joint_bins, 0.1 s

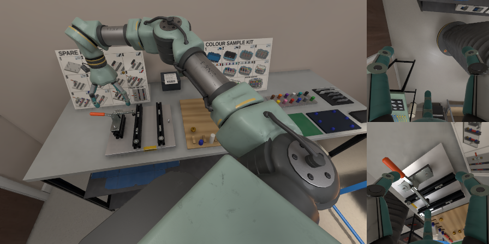R joints 103 18 -106 60 -106 104 -77, 628 -151 167, 0 0 -100, -11 -99 0, 124, tips 0 -70 147, 60 35 147, -61 35 147. L joints -2 127 24 125 -79 100 -80, 307 334 323, 0 0 -100, 0 -100 0, 142, tips 0 82 147, 71 -41 147, -71 -41 147. Torso joints 378. Base. Head -43 49. Camera 84 -51 550, 48 -45 -75, -68 -74 0

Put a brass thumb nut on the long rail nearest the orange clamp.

130 141 128 149 126 126 137 193 128 130 128 125 126 129 130 127 129 128 128 128 128 128 128 128 255 128 128 128 128 128 128 128 128 128 128 128 128 128 128 128
